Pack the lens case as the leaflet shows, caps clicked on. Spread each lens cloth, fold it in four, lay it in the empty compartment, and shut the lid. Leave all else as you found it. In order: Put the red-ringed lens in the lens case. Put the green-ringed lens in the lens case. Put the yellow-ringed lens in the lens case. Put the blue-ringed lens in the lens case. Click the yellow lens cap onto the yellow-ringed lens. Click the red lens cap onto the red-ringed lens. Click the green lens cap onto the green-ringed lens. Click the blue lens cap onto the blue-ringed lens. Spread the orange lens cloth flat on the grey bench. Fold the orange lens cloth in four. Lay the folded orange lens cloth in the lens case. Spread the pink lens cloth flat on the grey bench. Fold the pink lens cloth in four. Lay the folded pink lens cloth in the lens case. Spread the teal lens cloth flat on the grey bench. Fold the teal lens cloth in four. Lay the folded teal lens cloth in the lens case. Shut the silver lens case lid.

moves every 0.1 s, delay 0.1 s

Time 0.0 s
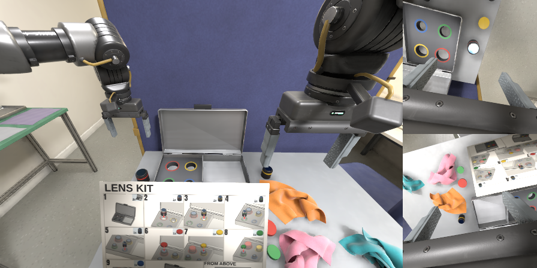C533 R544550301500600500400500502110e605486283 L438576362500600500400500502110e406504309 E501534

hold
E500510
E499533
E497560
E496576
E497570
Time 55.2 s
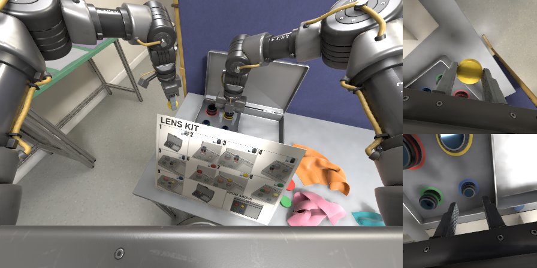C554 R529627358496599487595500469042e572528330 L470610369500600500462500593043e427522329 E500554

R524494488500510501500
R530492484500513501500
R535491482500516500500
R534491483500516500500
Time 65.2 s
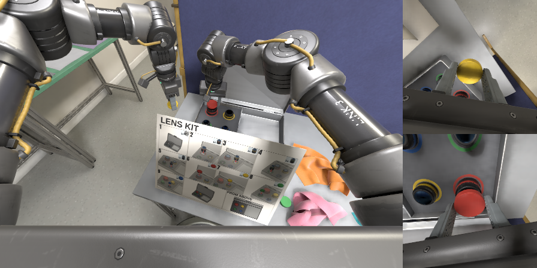C554 R514628390502598518401500513051e548544331 L470610369500600500462500593043e427522329 E500554

R501502501
R502505501
R502506500
R501505500
R500505500
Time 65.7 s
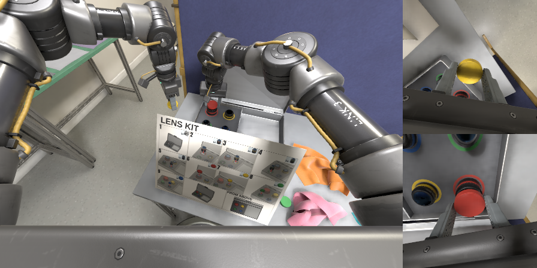C554 R514630390502598518401500513051e548545331 L470610369500600500462500593043e427522329 E500554

R500506500
R500507500
R500507500
R500507500
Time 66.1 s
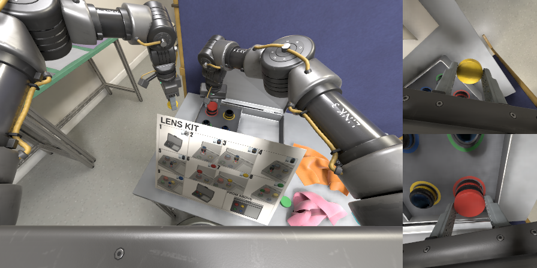C554 R514633390502598518401500513051e548547331 L470610369500600500462500593043e427522329 E500554

R500506500
R500505500
R500505500
hold
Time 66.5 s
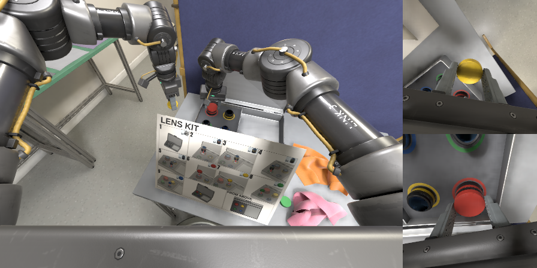C553 R514634390502598518401500513051e547548331 L470610369500600500462500593043e427522330 E500554

R500505500499500500500
hold
hold
hold
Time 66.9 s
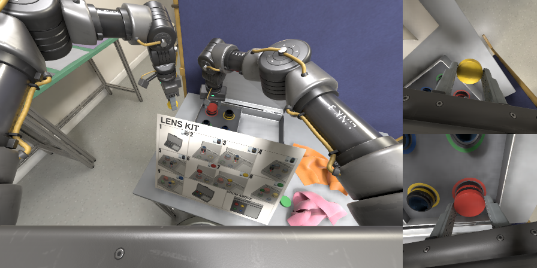C553 R514634390502598518401500513051e547548331 L470610369500600500462500593043e427522330 E500554

R500506500
R500507500
R500508500
R500508500
R500509500
R500510500
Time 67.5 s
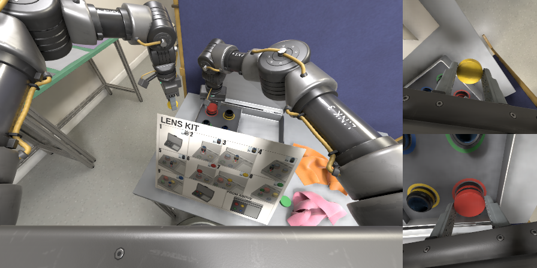C553 R514634391502598518401500513051e547549331 L470610369500600500462500593043e427522330 E500554

hold
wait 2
R500507500
R500506500
R500504500
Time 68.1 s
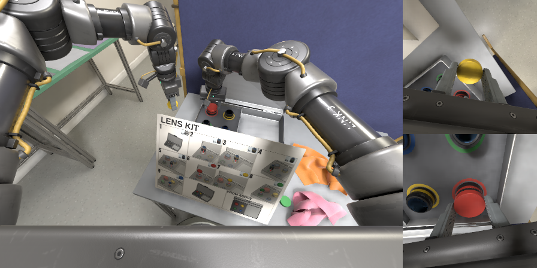C553 R514635391503598518401500513051e547549331 L470610369500600500462500593043e427522330 E500554

R500501500
R500499500
R500497500
R500496500
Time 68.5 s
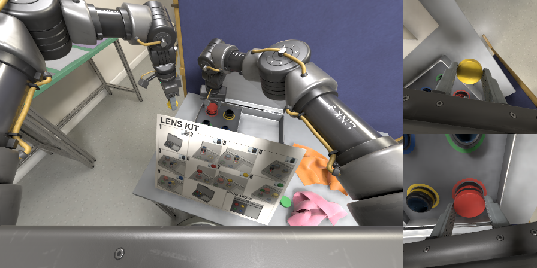C554 R514634390502598517401500513051e547548330 L470610369500600500462500593043e427522329 E500554

R500496499
R500497499
hold
hold
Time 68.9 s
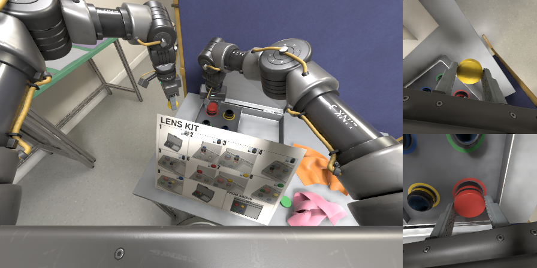C554 R514634390502598517401500513051e547548331 L470610369500600500462500593043e427522329 E500554

R500499500
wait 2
R500501500
R500502500
R500503500
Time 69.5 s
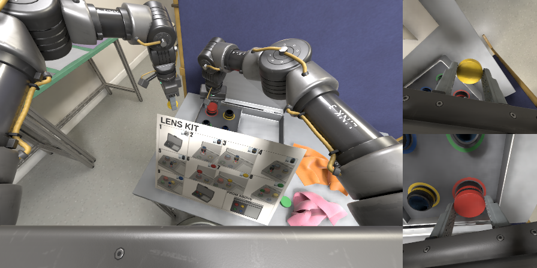C554 R514634390502598517401500513051e547548331 L470610369500600500462500593043e427522329 E500554

R500502499
R500501499
hold
hold
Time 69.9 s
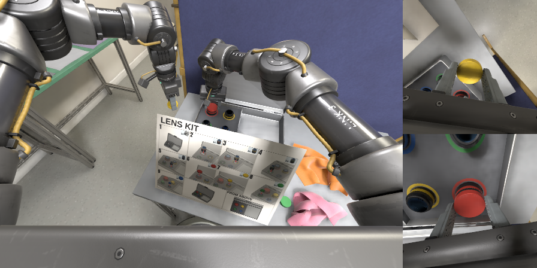C554 R514635390502598517401500513051e547549331 L470610369500600500462500593043e427522329 E500554

R500500500500500500515
R500499500500500500508
hold
hold
R500500499
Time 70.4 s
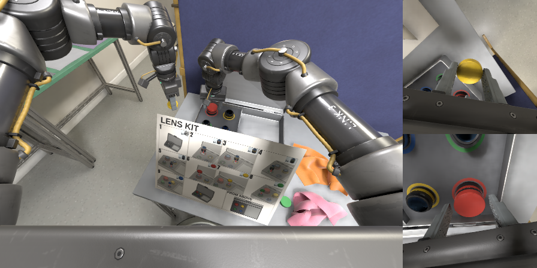C554 R514634390502598518401500513059e547548331 L470610369500600500462500593043e427522329 E500554

hold
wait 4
R500492499
R500483497
R501474495
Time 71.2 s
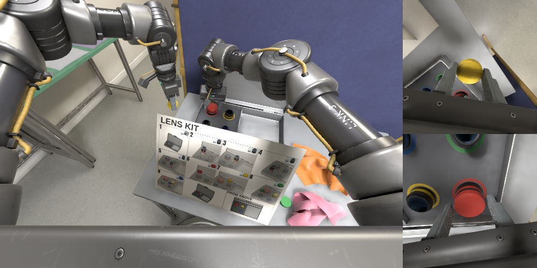C554 R514633390502598517401500513059e548547331 L470610369500600500462500593043e427522329 E500554

R504471493500499500500
R511474487500495500500
R517480481501489500503e543477502
R524488475501485501500e555479500
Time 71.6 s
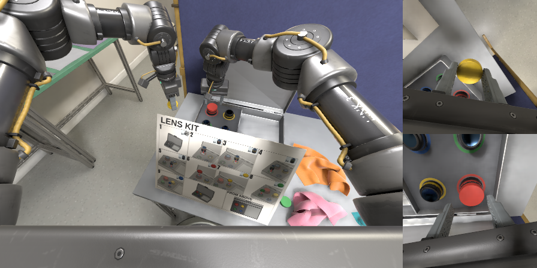C554 R516624387502598518401500511059e554540331 L470610369500600500462500593043e427522329 E500554

R528493471501483501500
R530495470501483501497
R529494469501483500494
R530495469501483500500
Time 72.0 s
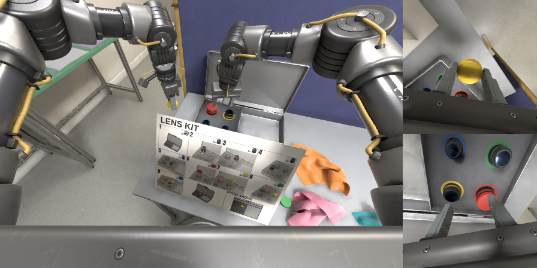C554 R527619375497598520401499487056e580533330 L470610369500600500462500593043e427522329 E500554

R530496469501482500500
R530495469501482501500
R529495470501483501500
R528495472501484500500
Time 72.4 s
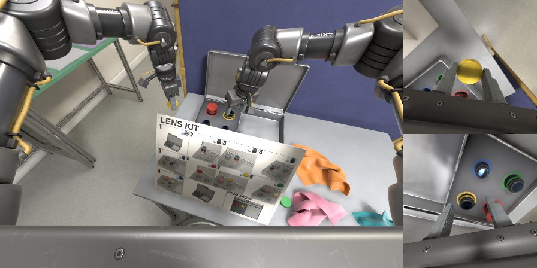C554 R538617363491597521407500464056e599531324 L470610369500600500462500593043e427522329 E500554

R524496476501486500503e533494484
R518497482500489500500
R513498487500493500500
R507499492500496500495
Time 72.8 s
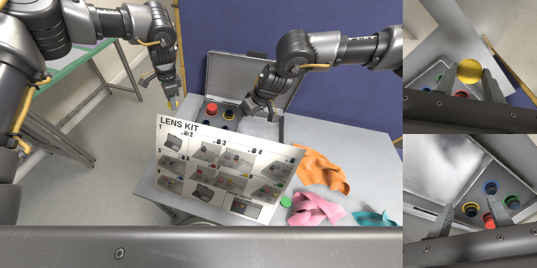C554 R546616355488597521414500449059e608529319 L470610369500600500462500593043e427522329 E500554

hold
hold
hold
hold
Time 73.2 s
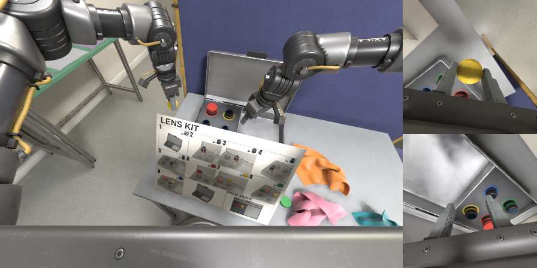C554 R548616353487597521416500446054e611529318 L470610369500600500462500593043e427522329 E500554

hold
B500500499
B500500490
B500500474
L502500500 B500500455
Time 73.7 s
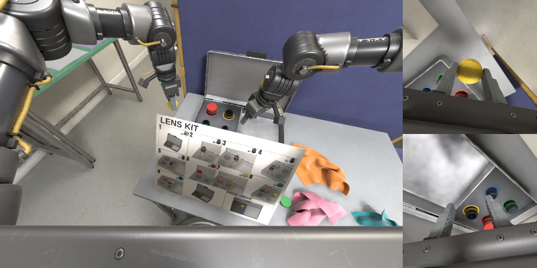C554 R548616353487597521416500446054e613529316 L471610369500600500462500593043e429522330 E500554

R503500499 B500500442
R504500499 L504499500500501501500 B500500436
B500500437
B500500444
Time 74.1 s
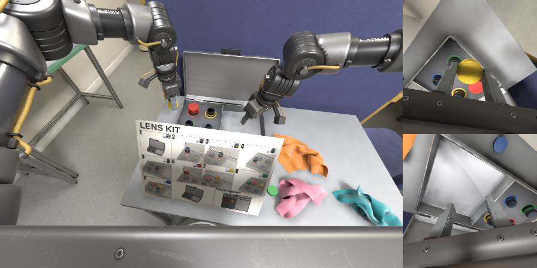C554 R548616353487597521416500446054e613529315 L471610369500600500463500593043e430522331 E500554

L498500499 B500500457
B500500474
R498500501 L498500500
R497500501 L497500500500499499500
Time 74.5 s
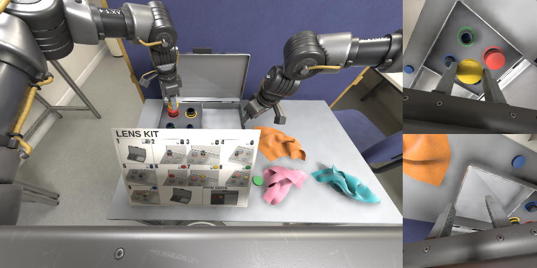C553 R548616353487597521416500446054e611529318 L471610369499600500463500593043e427522330 E500554

hold
hold
hold
hold
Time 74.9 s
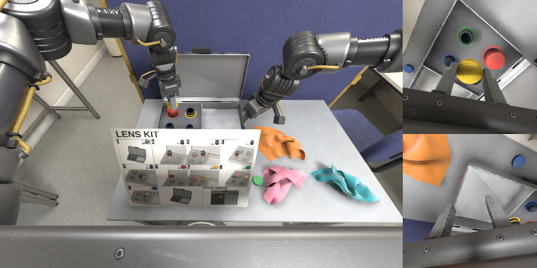C554 R548616353487597521416500446054e611529318 L471610369500600500462500593043e427522329 E500554

R503501497500496500500 L502501501500496500500
R506502493500492500500 L503503503500492500500
R512503489500487501500 L505504504500488500500
R516505485501483501500 L507505505500486500500
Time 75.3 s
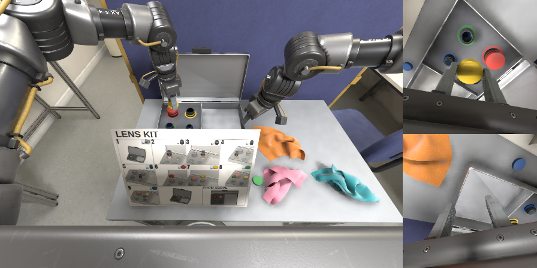C554 R549616352486597520418500443054e613530317 L471611369500600500458500591043e428523330 E500554

R518505484501481501500 L508505506500483500500e511504502
R517505482501480501500 L508506507500481500500e513502501
R517504483500480501500 L508506507501481500500e513502501
R518505482500480500500 L507507507501481500500
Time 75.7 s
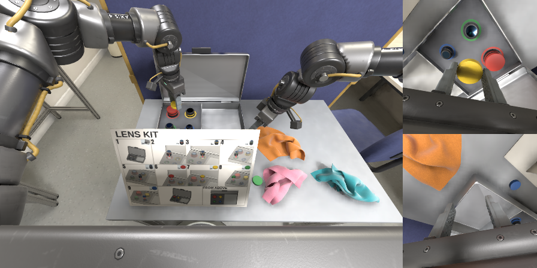C554 R555618346480596517434500425054e622532311 L474613372500600500439500579043e431525330 E500554

R517504483500480500500 L508507507500481500500
R517505483500481501500 L508506507500481500500
R516505481500480501500 L508506507500481500500
R514506479501481501500 L509507506500481500500
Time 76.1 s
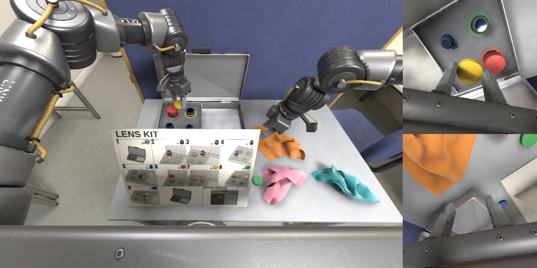C554 R562620340476596511457500410054e630534304 L477615374500600500421500561043e436528331 E500554

R508507474501484500500e513502487 L509506507500480500500e514506500
R503509470500487500500 L508507507500480500500e516505500
R498509466500489500500 L508509509501481500500e517507500
R495510463499489500500 L509513511501481500500
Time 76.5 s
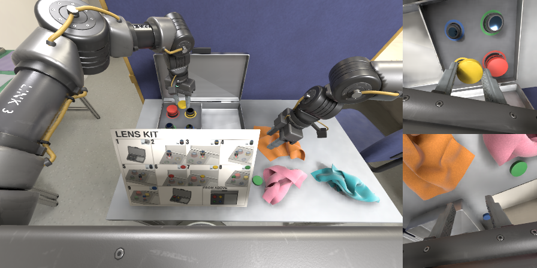C554 R566623330473596507478501402054e636536299 L480618377500600500407500538043e442531332 E500554

R494511463500489500500 L510516515500481500500
R494512464500489500500 L511519517500481500500
R493515466500491500500 L510520516500484500500
R492517469499493500503 L508519512501488500500
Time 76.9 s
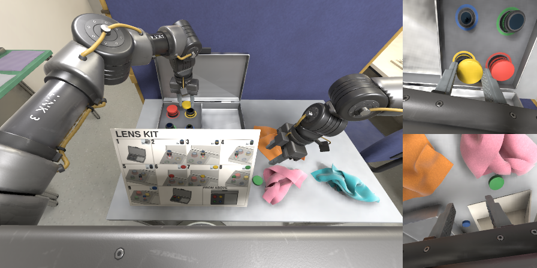C554 R564627316472596503493501400054e638539297 L484624382500600499401500513043e453539331 E500554

R489521472 L504516508501493500500
R488522476 L501513504
R489519481500500500500 L500508502
R493513488500500500495
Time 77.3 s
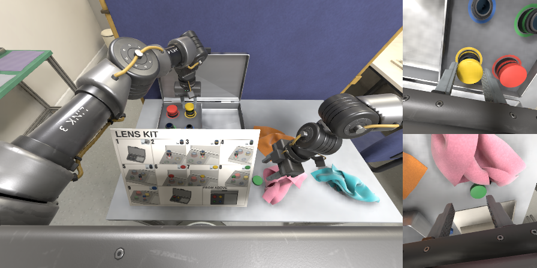C554 R559636304472596500499500400057e635547301 L486631386500600500400500501043e462548329 E500554

R497506494e496504503
Re499499502
R500500500500500500505
hold
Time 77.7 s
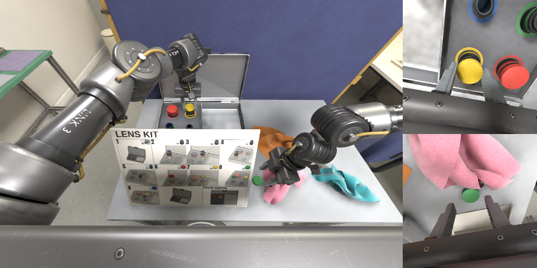C554 R558638302472596500499500400052e634548302 L486631386500600500400500502043e462548329 E500554

hold
hold
L500500499
hold
hold
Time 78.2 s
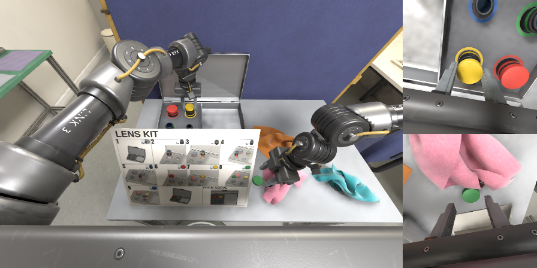C554 R558638302472596500499500400052e634548302 L486631386500600500400500502043e462548329 E500554

hold
R498501499 L501502500
R496503499 L501505500
R494505499 L501507500
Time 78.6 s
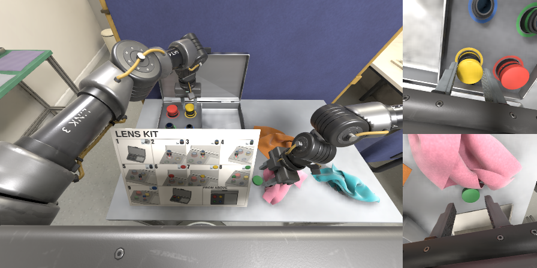C554 R557638302472596500499500400052e633549303 L487632386500600500400500502043e463549329 E500554

R494506500 L500506500
R494507499 L500506500
R494508499 L500506500
R496509499 L500506500
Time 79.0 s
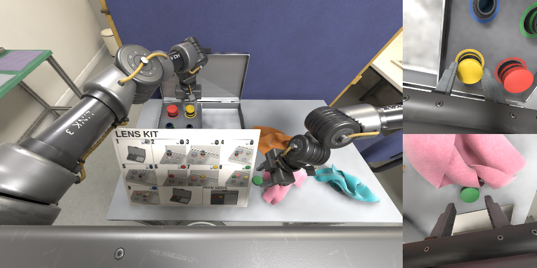C554 R555641301473596500499500400052e632550304 L487634386500600500400500502043e463550329 E500554

R498510500 L500506500
R499511499 L500506500
R499511500 L500506500
R500509500 L500505500
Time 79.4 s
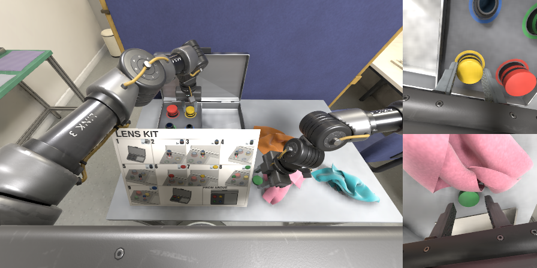C553 R554645301473596500499500400052e630554306 L487636386500600500400500501043e464552329 E500554

R500508501 L500507500
R500507501 L500508500
R500505501 L500509500
R500503501 L500509500
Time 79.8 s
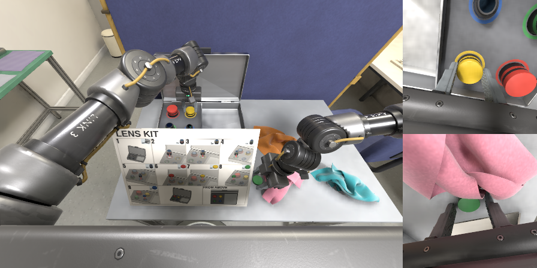C553 R554648302473596500499500400052e630557306 L487636386500600500400500501043e464552329 E500554

L500511500
hold
L500512500
hold
hold
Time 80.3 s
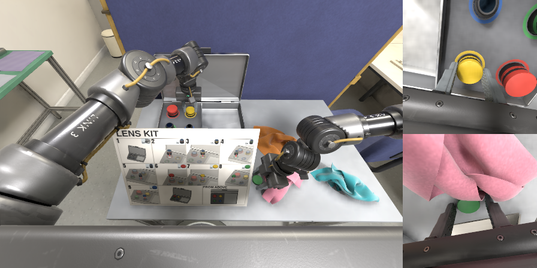C553 R555648302473596500499500400052e630557306 L487636387500600501400500501043e464553329 E500554

L500511500
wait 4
R499501503
hold
hold
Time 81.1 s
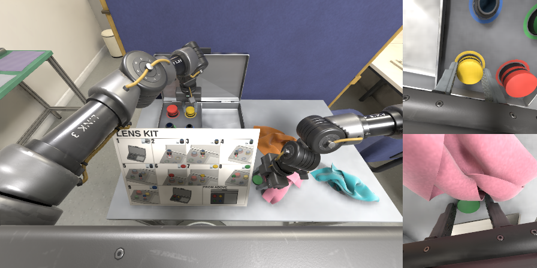C553 R554648302473596500499500400052e630557306 L487636387500600501400500501043e464553329 E500554

hold
L500510500
L500508500
R500501502 L500505500
L500502500
L500499500
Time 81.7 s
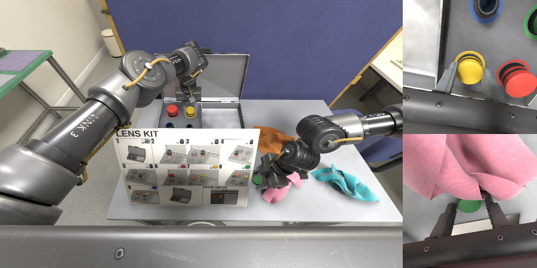C553 R554648302473596500499500400051e630557306 L487636386500600501400500501043e464553329 E500554

L500497500
L500495500
hold
L500497500
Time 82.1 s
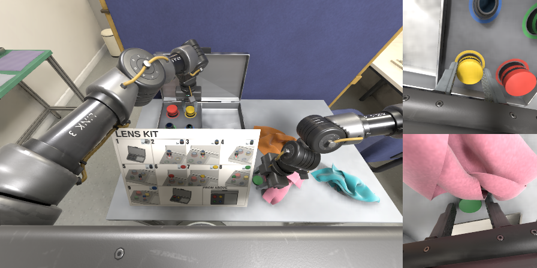C554 R554648302473596500499500400051e630557305 L487635386500600500400500502043e464552329 E500554

hold
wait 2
L500501500
L500502500
L500503500
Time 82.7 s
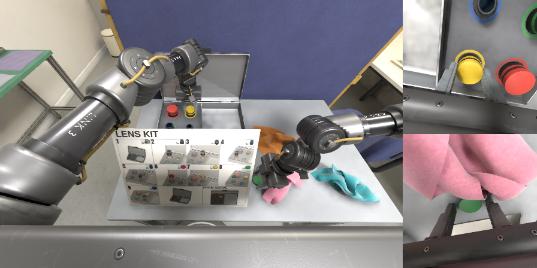C554 R554648302473596500499500400051e630557305 L487635386500600500400500502043e464551329 E500554

L500503500
L500503500
hold
L500501500
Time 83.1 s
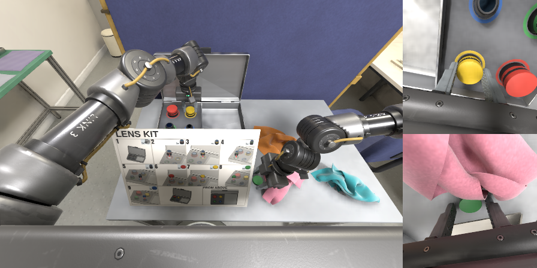C553 R554648302473596500499500400051e630557305 L487636386500600500400500502043e464552329 E500554

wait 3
R500501500500500500460 L500501500500500500514
R500501500500500500460 L500501500500500500510
R500501500500500500460 L500500500
R500501500500500500460
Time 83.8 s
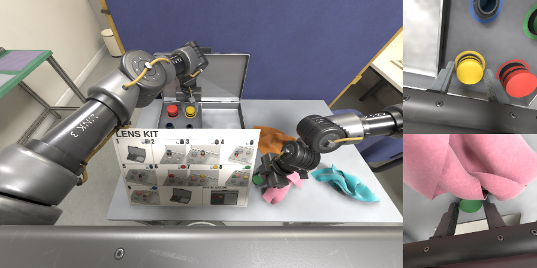C554 R555648302473596500499500400037e630557305 L487636386500600500400500502053e464553329 E500554

R500501500500500500490
R500501500500500500490
R500501500500500500490
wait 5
R500493500 L500492499
R500485501 L500483498
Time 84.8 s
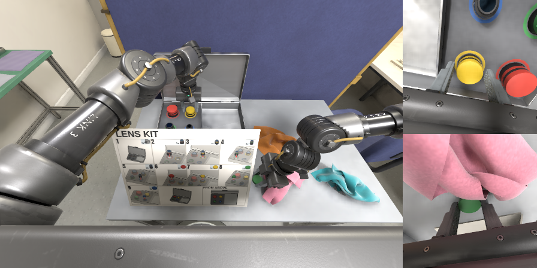C554 R555648302473596500499500400037e630557305 L487636386500600500400500502053e464552329 E500554

R500474502 L499473498
R500470503e500471502 L496469496
R501468508 L490469494
R503472516 L483474491499501500505
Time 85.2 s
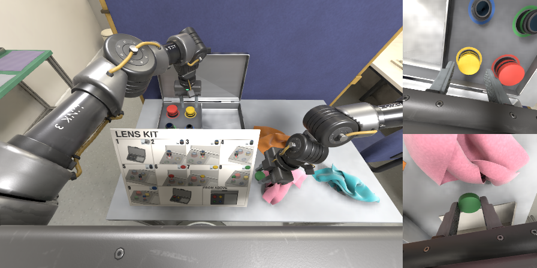C553 R555637303472596501499500400037e631547306 L485625385500600501400500502053e457543331 E500554

R506477525 L473481489499503500500e451476506
R509483532 L467487487500504500503e446478504
R510486536 L462491486500504500500e445479501
R509488537501501500500 L461492485499504500500e449480497
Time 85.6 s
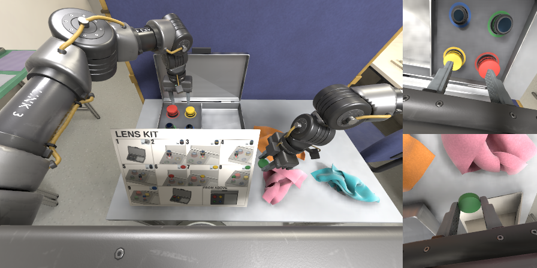C554 R558629314472596500499500400037e633540303 L474619380500600501400500506056e438534332 E500554

R504489537501503500500 L460492485499504500500e452483495
R497490537500505500500 L460492484499504500500e453486493
R488491535500508500500 L460493485500504500500
R481492534500511500500 L460492485500504500503
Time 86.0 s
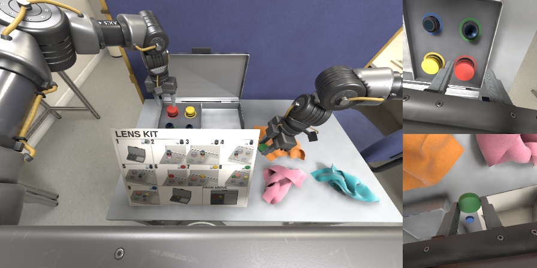C554 R558626327472596501494500400037e631538304 L460616375500600500401500511056e424529331 E500554

R476494533501512500500 L461493485499504500500
R474494533501513500500 L461491485499504500504
R474494533501513500500 L461491484499503500500
R474493532500513500500 L462491482500504500500
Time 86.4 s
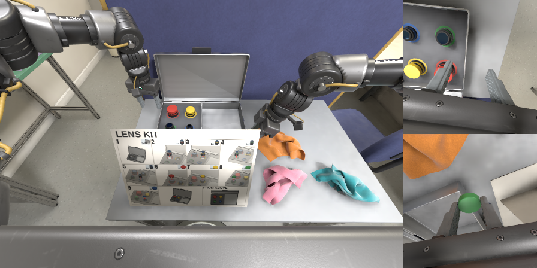C554 R550623340473596506478500402037e623536311 L445613369500600500401500516060e408526327 E500554

R472494529500512500500 L463492480500505500500e464491482
R470495524500512500500e468495518 L464492479500507500500e465490480
R466497518501510500500e466496518 L466493477499508500500e467491479
R463498513501509500500e464497517 L467492476499508500500
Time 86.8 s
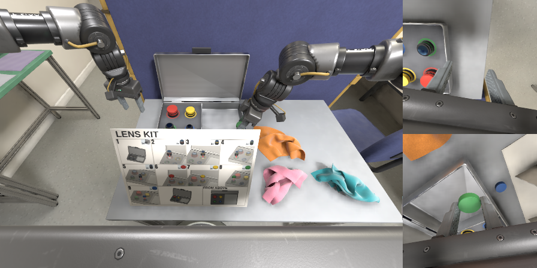C554 R537621352475596510461500408037e608534321 L429610361500600501403500525060e390522318 E500554

R460499510501509500500 L469493477499508500500
R459498509500509500500 L472493480500507500500
R459499508500508500500 L479495485500505500500
R460499509500508500500 L486496490500503500500
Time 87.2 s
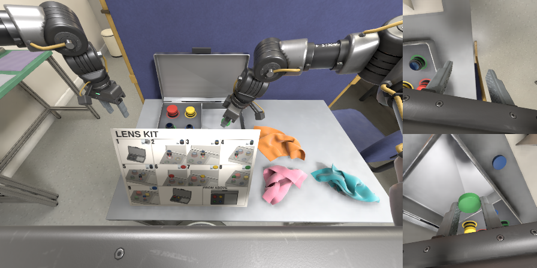C554 R523621355476596513452500412037e597535326 L419607354500600501406500533060e381520311 E500554

R461499509500509500500 L493498495
R461498509500509500500 L497499498
R461498508501508501500e459498506
R460498508501508501500
